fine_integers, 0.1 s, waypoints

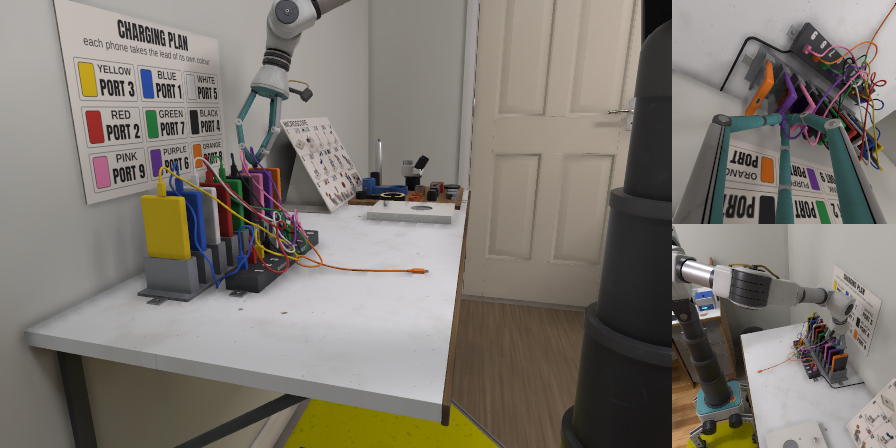R 681 -305 185, 18 26 -95, -9 96 25, 0, tips 0 -9 195, 3 3 199, -3 4 198. Base. Camera 214 562 286, 30 -92 -25, -95 -30 -2
68136,-30503,18524,-1042,29212,3811,0,0,-909,19524,339,339,19881,-258,381,19842,0,0,0

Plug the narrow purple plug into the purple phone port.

68033,-30677,17829,-1794,29380,4132,6653,0,2292,18058,-4116,-2352,16709,4142,-2389,16673,27,4,-1
